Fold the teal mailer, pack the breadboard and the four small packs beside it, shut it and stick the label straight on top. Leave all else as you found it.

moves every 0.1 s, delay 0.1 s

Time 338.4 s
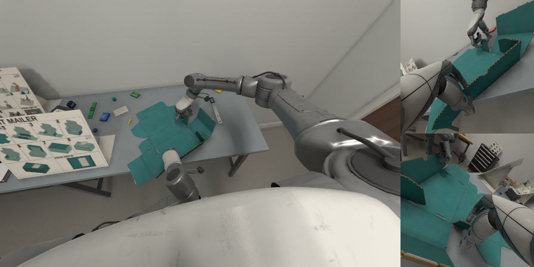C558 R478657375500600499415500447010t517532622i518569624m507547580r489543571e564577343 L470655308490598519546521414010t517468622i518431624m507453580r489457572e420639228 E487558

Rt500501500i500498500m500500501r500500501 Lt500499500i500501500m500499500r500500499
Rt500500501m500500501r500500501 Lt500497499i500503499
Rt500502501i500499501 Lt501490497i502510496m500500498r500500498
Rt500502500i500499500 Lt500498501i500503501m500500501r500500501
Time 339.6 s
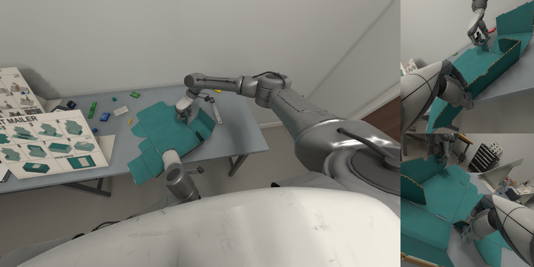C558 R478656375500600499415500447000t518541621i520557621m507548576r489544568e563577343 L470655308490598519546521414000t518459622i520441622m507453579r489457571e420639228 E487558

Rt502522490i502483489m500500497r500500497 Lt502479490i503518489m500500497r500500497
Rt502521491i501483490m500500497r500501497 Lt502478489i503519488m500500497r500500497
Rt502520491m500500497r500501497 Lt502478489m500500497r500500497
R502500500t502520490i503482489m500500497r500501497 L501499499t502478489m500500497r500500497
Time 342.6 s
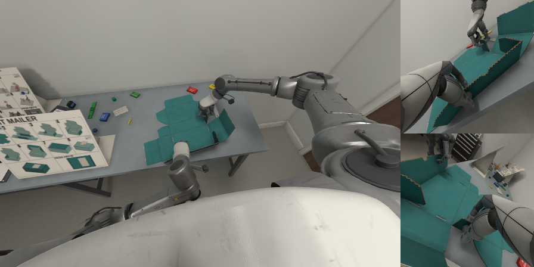C558 R509657379501600499403500474000t518541622i519560622m507549567r489547560e593573337 L482655318496598521518521404000t518459622i520440623m507451568r489453560e417636239 E487558

Li500499500
Rt500499500i500501501m500499504r500498503 Lm500501503r500501502
Rt499497500i499504501m500498507r500497507 Lt500503501i499496501m500501506r500502506
Rt499494500i499507501m500499508r500497507 Lt499505501i498494501m500500506r500503507
Ri499506501r500499506 Lt499505501m500500507r500502507
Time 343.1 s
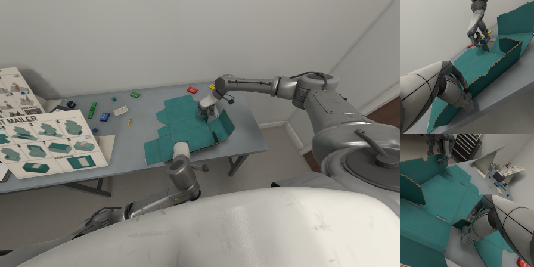C558 R509657379501600499403500474000t518539622i519563623m507547572r489544565e593573337 L482655318496598521518521404002t518462622i519437623m507453572r489455564e417636239 E487558

Rt499496501m499501506r500500504 Li499497500m500500506r500501505
Rt500497501i500502501m499501506 Lt500502500i500498500m500501504
Rt499494500i499505500m499500506 Lt499505500i499496500m500500502
Rm500501506r500500501 Li499496500m500500502r500500501
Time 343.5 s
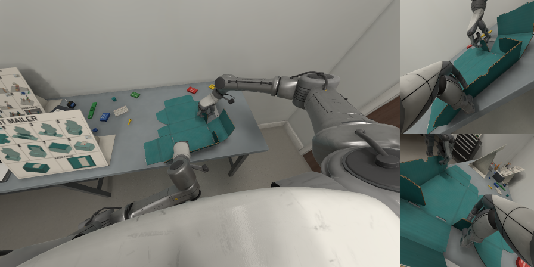C558 R509656379500600499403500474009t517533622i518569624m507547576r489544570e593572337 L482655318496598521518521404008t517467622i518432623m507453579r489457571e417636240 E487558

R500502499500500500500m500501507
Rt500499500i500501500m500501508
Rm500501508 Li500499500
Rm500501508
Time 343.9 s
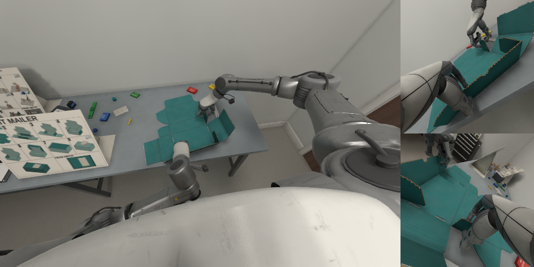C558 R509655379500600500403500474015t516529622i518573623m507547578r489544571e594572337 L482655318496598521518521404014t516471622i518428623m507453580r489457571e417636240 E487558

Rm499501508
R500502500 L499495499t500501500i500499500
R499491500 L499476499
R499479500t500499500i500501500m500502506 L500462499t500501500
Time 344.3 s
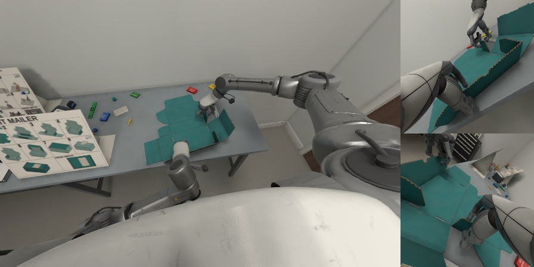C558 R509655380500600500403500474014t516529622i518573623m506546582r489544571e594572337 L482653318496598521518521404015t516471622i518427623m507453580r489457571e417636240 E487558

R499470499m500500502e505482503 L501471499e507499513
R500470498m500500499e505481503 L500488498
R500481497m500499498
Rm500499497
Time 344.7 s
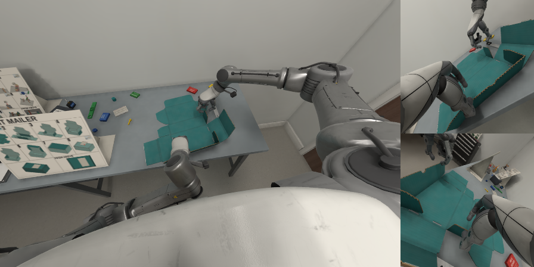C558 R509644379500600499403500474016t516528622i518574624m506547585r489544571e597566338 L482643317496598521518521404016t516472622i518426623m507453580r489457571e419636243 E487558

R499499499
Rm500500498
R499499499m500500498
hold
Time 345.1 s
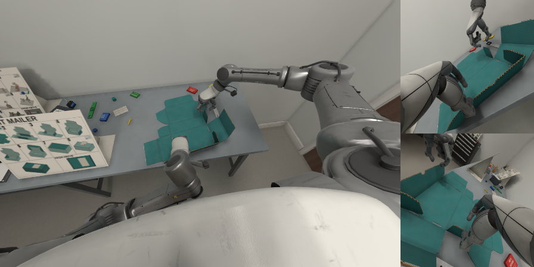C558 R509644379500600499403500474016t516528622i518574624m506546582r489544571e597565338 L482644318496598521518521404016t516472622i518426623m507453580r489457571e419636243 E487558

R499497498m500501499 L499499498
R499497498m500501499 L499499497
L499499498
hold
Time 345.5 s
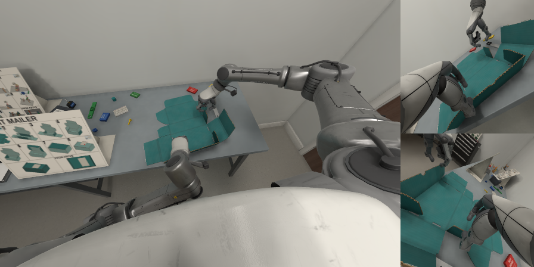C558 R509643379500600499403500474016t516528622i518574624m506547581r489544571e597564338 L482643317496598521518521404016t516472622i518426623m507453580r489457571e419636243 E487558

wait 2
Rt500499501i500501501
Rt498494506i500509507m500500508r500499504
Rt496482512i501522512m499512534r499498522
Rt494470510i505531509m499535549r498524551
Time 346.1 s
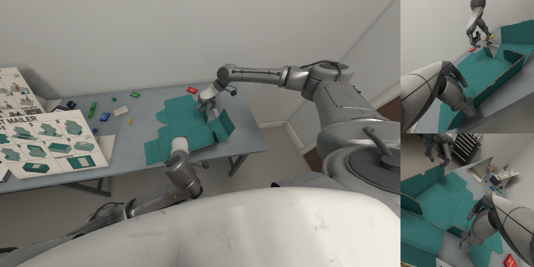C558 R509643379500600499403500474024t515524627i518581629m506547587r489543575e597564338 L482643317496598521518521404016t516472622i518426623m507453580r489457571e419636243 E487558

Rt495471504i506523504m500559540r498554553
Rt497481499i505513499m501550518r500565531
Ri503505499r501543507
Rm501511499r501520498
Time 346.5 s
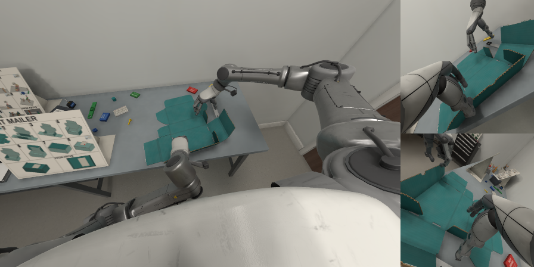C558 R509643379500600499403500474100t509492634i524609636m506606636r488601633e597564338 L482643317496598521518521404016t516472622i518426623m507453580r489457571e419636243 E487558

hold
R499500495t501505501i500498500m500497500r500498499 L497499495501499500500t499503500i499497500
R498502487i500495500 L493500487503497500500t499505500i499495500
R497504481t501506500i500494500m500494500r500494500 L489501480505496501500t500502500i500498500
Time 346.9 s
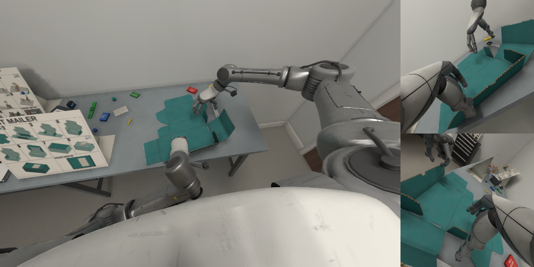C558 R509643378500600499403500474099t509493634i525608636m506610635r488610631e597564337 L481643316496598522519522404019t516474622i517425624m507453580r489457571e419636243 E487558

R496504479500499500500t501504500i500495499m500495500r500494500 L487501477505496501500t500504500i500497500
R496505479t501505500i500495498m500493500r500494500 L487501478505495502500
R496505480500499500500t501504500i500494499r500494500 L487502479505495502500t499506500i499495500e489499482
R497505480500499500500t501506500i500497500m500494500r500493500 L487503479505495501500t500502500i500498500
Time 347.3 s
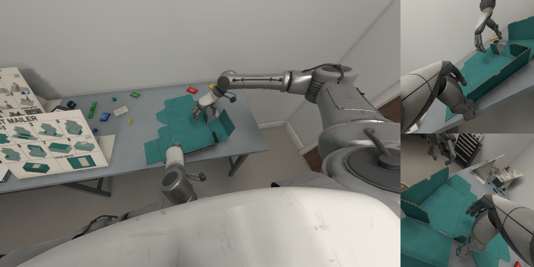C558 R508646370500600499404500473085t510500634i525600635m506602635r488602631e600565336 L476644308492595529525530408025t515478622i517421624m507453580r489457571e416637234 E487558

R497505480500499500500t501508500i500495500m500492500r500494500 L487504479504496501500t499504501i499496501
R497505479500499500500t502510500i500493500m500490500r500493500 L485506477504496501500t500502500i500498500
R497505479500499500500t502511500i500491500m500490500r500492500 L479509473504496501500t499505504i500495504e477493472
R496505480500499500500t502511500i500490500m500490500r500490500 L479510474503497501500t498507507i500494507
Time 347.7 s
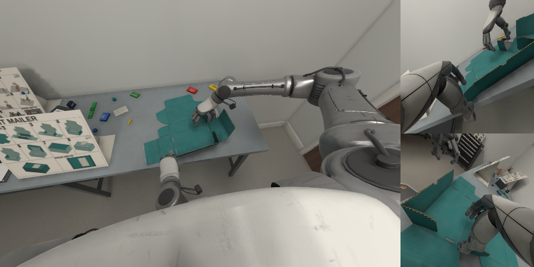C558 R507648362501600499404500472065t512510634i525592635m506591635r488593631e602567335 L470646299489593534530536412031t514482623i516416624m507453580r489457571e410636224 E487558

R496505480500498500500t502510500i500490500m500490500r500490500 L488506485t497512509i500493509
R497505480t501509500i500489500m500490500r500490500 Lt498510506i500497506
R498505481t501509500i500490500m500495500r500490500e502502498 L500500500i500496503
R498505481500499501500t501509500i500495500m500495500r500489500e502502498 Lt500500501
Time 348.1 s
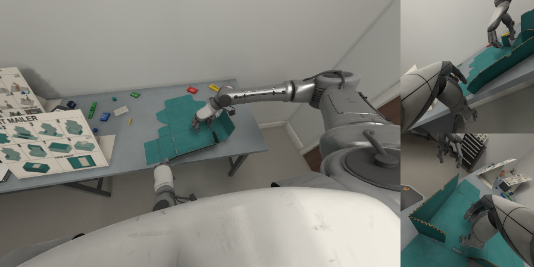C558 R506651354501600499405500470039t514523634i525578636m506578635r489580631e603569334 L466648294488593536532538413048t511495633i516408634m507453580r489457571e404634217 E487558

R497505480t501509500i500495500m500495500r500491500 Lt500498500
R497508473500498500500t500503500i500495500m500495500r500496500 Lt500498500
R497513462t500503500i500495500m500495500r500496500 Lt500499500
R498513461500498500500t500503500i500495500m500495500
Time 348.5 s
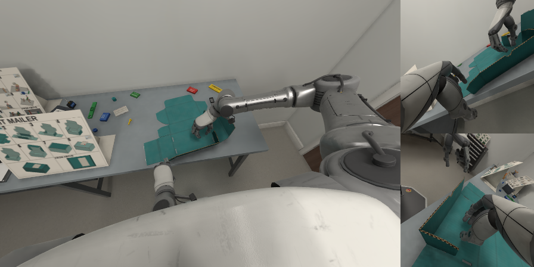C558 R505654344500600499405500468025t515531634i525571636m506573635r489570631e604570332 L466648294488593536532538413047t512493633i516406635m507453580r489457571e404634217 E487558

R499507477t500499500i500499500m501500500
Rt500506499i500496499m500498500
Rt500501500i500499500
Rt500502500i500498500m500499500
